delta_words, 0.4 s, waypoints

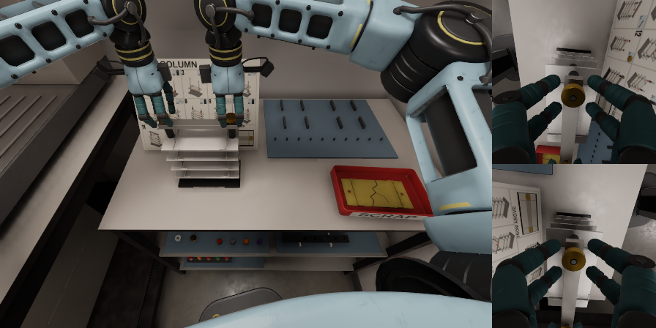R -36 321 383, 0 100 0, 9 0 -100, 29, tips 19 -22 131, 19 23 131, -19 22 131, -19 -23 131. L -201 322 385, 0 100 0, -8 0 100, 29, tips 18 23 131, 19 -23 131, -19 -23 131, -19 22 131. Base. Camera 575, 0 80 60, 100 0 0

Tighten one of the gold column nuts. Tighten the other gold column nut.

R right 0 ccw 58 close 15t500507500i500492500m500492500r500507500 L right 0 ccw 48 close 14t500493500i500507500m500507500r500493500 B500500500
